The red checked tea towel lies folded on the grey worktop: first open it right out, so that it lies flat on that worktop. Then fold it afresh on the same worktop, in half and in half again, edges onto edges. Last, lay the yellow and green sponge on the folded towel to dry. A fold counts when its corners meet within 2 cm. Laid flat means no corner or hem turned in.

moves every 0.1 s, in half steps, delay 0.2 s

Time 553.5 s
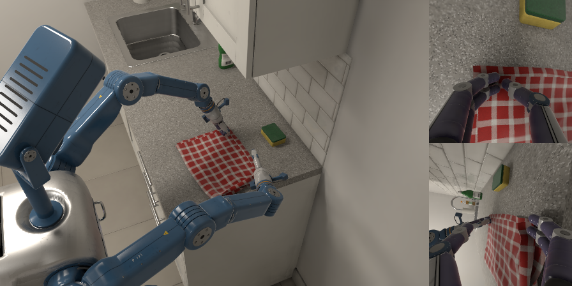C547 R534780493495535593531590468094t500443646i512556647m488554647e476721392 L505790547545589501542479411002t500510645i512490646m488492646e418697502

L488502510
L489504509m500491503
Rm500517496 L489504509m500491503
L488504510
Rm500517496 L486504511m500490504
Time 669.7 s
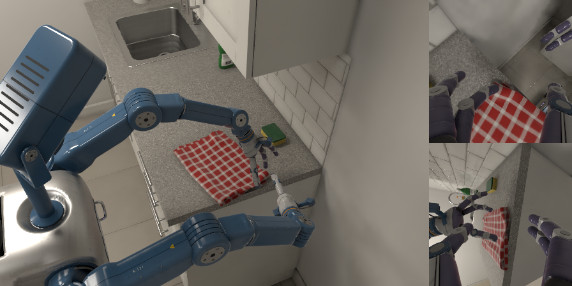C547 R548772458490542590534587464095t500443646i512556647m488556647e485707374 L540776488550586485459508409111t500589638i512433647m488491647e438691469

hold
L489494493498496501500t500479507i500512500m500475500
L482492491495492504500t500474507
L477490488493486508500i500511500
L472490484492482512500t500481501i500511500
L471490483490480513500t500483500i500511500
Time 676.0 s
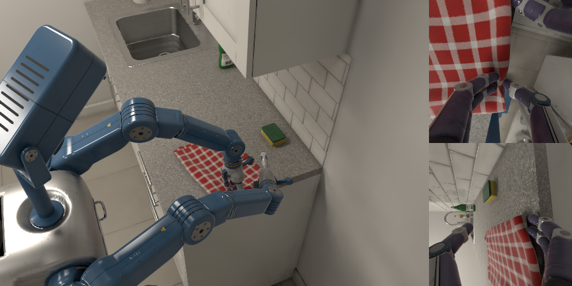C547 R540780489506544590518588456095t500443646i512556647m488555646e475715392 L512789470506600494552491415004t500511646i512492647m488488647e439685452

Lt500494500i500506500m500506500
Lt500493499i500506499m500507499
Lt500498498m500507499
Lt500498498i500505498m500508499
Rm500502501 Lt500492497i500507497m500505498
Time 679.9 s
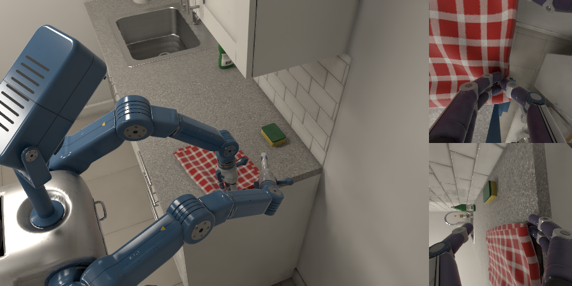C547 R540779487507544590517588456096t500443646i512556647m488557646e475713391 L506788468506600494552491415000t500508647i512495648m488495647e436681449

R488482476500500503500
R489476483498500507500
R490474488499502511500
R487474493497502513500
R482478499499500511500
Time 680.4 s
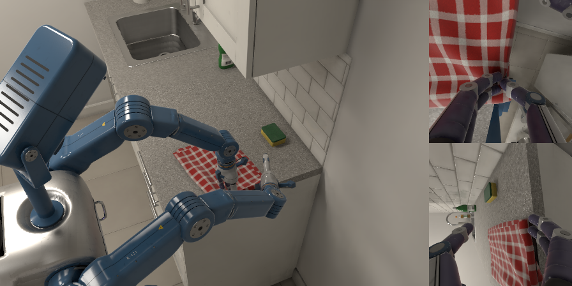C547 R541775482506545589513588455095t500443646i512556647m488556646e475707389 L506788468506600494552491415000t500508647i512495648m488495647e436681449

R473482509499500511500
R470484514499500511500
R469486515499500508500
R470490511501500507500
R477494503
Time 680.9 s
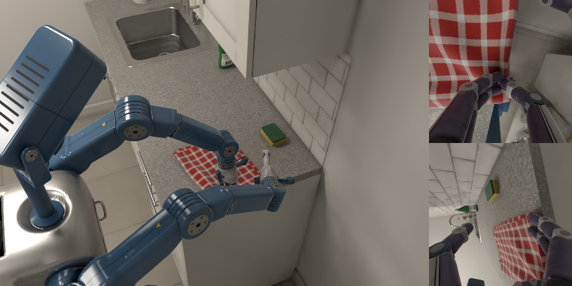C547 R538772485503547588504588453095t500443646i512556647m488556646e473705391 L506788468506600494552491415000t500508647i512495648m488495647e436681449

hold
R486496496
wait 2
R487496500
R487498506498500501500
R485500510
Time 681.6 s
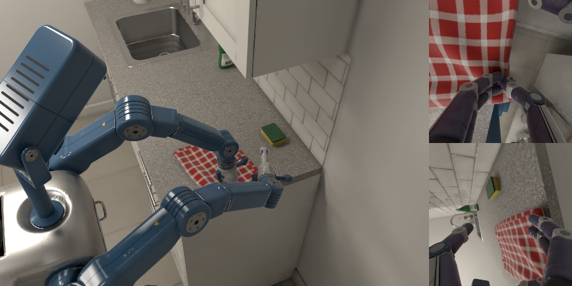C547 R537771487502547588502588453095t500443646i512556647m488556646e472705391 L506788468506600494552491415000t500508647i512495648m488495647e436681449

R484502513498500501500
R483506508500500503500
R483510501
R485512497
R485514494
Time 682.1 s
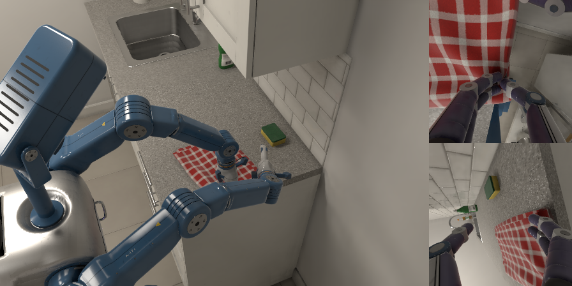C547 R537773490502548587500587452095t500443646i512556647m488556646e473709393 L506788468506600494552491415000t500508647i512495648m488495647e436681449

R485516491
R485514491
R484516490
R484514490
R484510490
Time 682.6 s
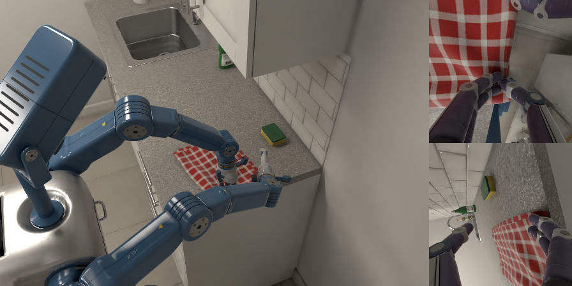C547 R537778490502548587500587452095t500443646i512556647m488556646e474713393 L506788468506600494552491415000t500508647i512495648m488495647e436681449

R484506493
R484502493
hold
hold
Lm500506497
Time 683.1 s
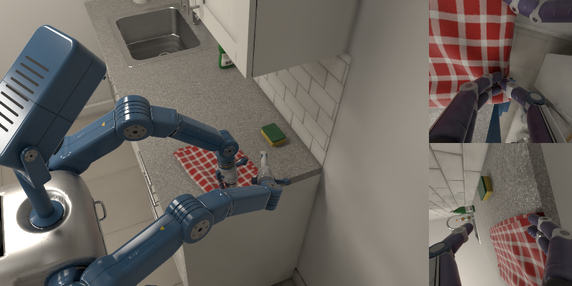C547 R537780490502548587500587452094t500443646i512555647m488555647e474715393 L506788468506600494552491415000t500508647i512495648m488495647e436681449

Lt500497497i500502497m500499498
Lt500511499i500487499m500487500
Ri500502500 Lt500519499i500478499m500479500
Rm500502500 Lt500522500i500478499m500480500
Lt500514500i500485500m500486500
Ri500503499
Li500497500
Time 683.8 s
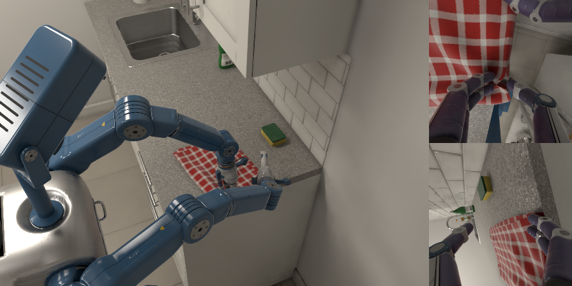C547 R537780490502548587500587452094t500443646i512555647m488555647e474715393 L506788468506600494552491415032t500526645i512476647m488477646e436681449

hold
Rm500502500 L497496497
hold
Ri500503500 L495490497
Rm500503500 L495484497
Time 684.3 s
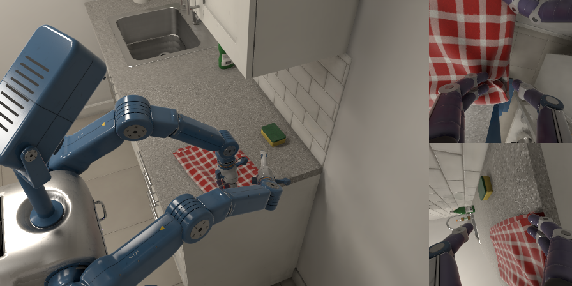C547 R537780490502548587500587452095t500443646i512555646m488555647e474715393 L506788468506600494552491415040t500529645i512472647m488472646e436681449

L495474497
Ri500504500 L493468498
L490462503500496497500
L488460507500492497500
L486464511499490496500
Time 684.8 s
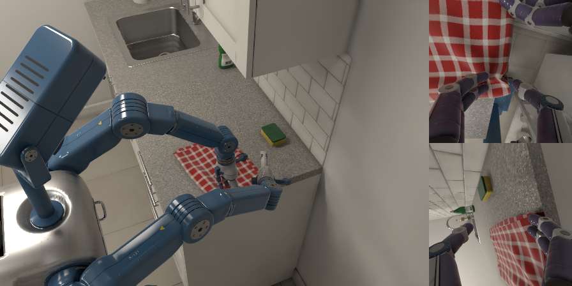C547 R537780490502548587501588452095t500443646i512555647m488555647e474715393 L506781469507600494553491416040t500529645i512472647m488472647e433677448

L486470514500488497500
L490480510500492497500
Ri500504499m500503499
hold
hold
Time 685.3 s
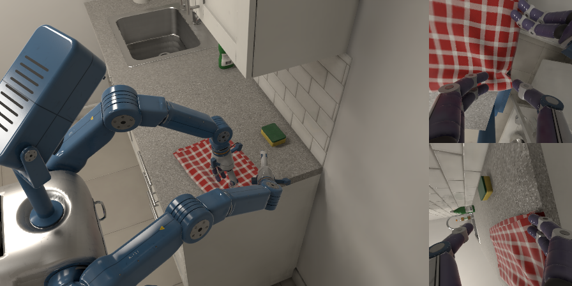C547 R537780490502548587501587452095t500443646i512555647m488555647e474715393 L504775472510599495559490420040t500529645i512472647m488472647e429673449

hold
L496500495500500500500
hold
R482500491
hold
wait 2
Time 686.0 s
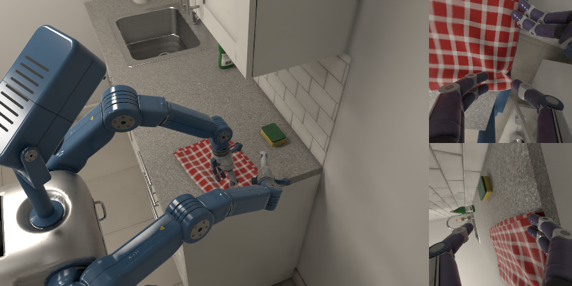C547 R537780490502548588501588452095t500443646i512555647m488555646e474714393 L504776472510599495559490420040t500529645i512472647m488472647e429673449

L491494515499494498500t500512500i500488500m500488500
Rm500504500 L486490534497488497500t500524500i500476500m500476500
Ri500505500 L481486559495480494500t500534500i500469500m500469500
L476484576494474492500t500538499i500465500m500464500
L474484585494470492500t500523500
Ri500505499 L474484588494470492500t500513499m500486499
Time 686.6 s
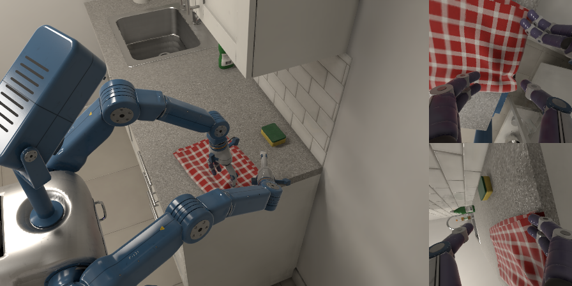C547 R537780490502548588501588452095t500443646i512555647m488556647e474714393 L501774480514599494567486427091t500555646i512447647m488447647e425670459

L475488587495470494500i500494499m500495499
Ri500504499 L476490588495470494500t500502500
L478494590495472494500t500501500
L478498590495472494500
L477502593495472494500
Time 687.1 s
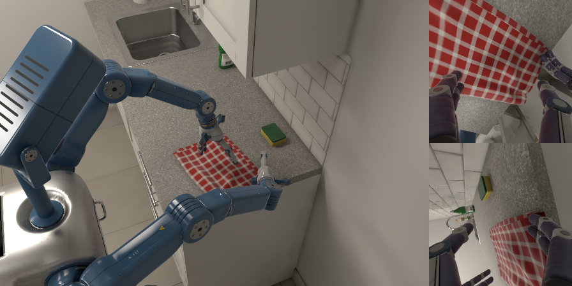C547 R537780490502548588501588452095t500443646i512556647m488556647e474714393 L496771502522597491582477448126t500575646i512426646m488426647e415671480

L479504594497472493500
L477504593497472493500
L476504591495472494500
L476504591494472492500
Rm500503499 L478506590494472492500
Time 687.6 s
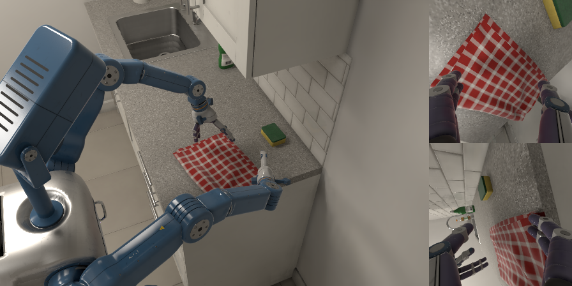C547 R537780490502548588501588452095t500443646i512556647m488556647e474714393 L492772526530595492590469470126t500575646i512426646m488426647e406677496

L476508588492472493500
L476514588491472495500
L477522586491472492500
Rm500503500 L476528581491474492500
L476526566492478493500
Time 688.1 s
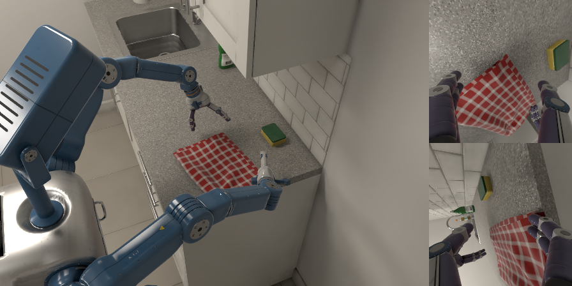C547 R537780490502548588501588452095t500443646i512556647m488556646e474714393 L488775548538592492592462495126t500575646i512426646m488426647e402688507

L481520546495484497500
L488508523
Rm500502500 L489502506500496500500
Ri500503499
hold
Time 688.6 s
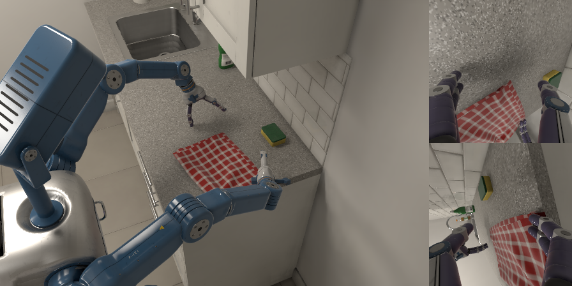C547 R537780490502548587501588452096t500443646i512556647m488556647e474714393 L485780562543590492590458509126t500575646i512426646m488426647e403696512

hold
hold
L493496498
Ri500504500 L494496499
hold
hold
